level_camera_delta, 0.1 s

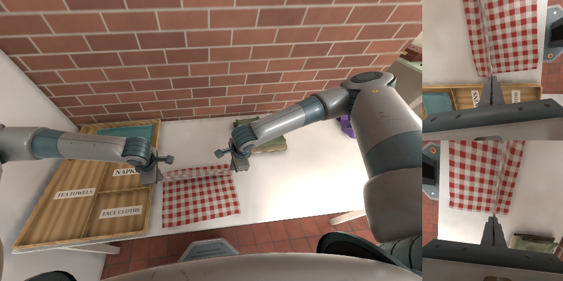R 103 629 351, -2 99 14, -17 -15 98, 1. L -227 628 299, -3 99 14, 17 15 -98, 2. Base. Head -7 51. Camera 1575, 0 78 63, 100 0 0

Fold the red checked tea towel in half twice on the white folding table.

R507534459504500501499 L506534456504500501502
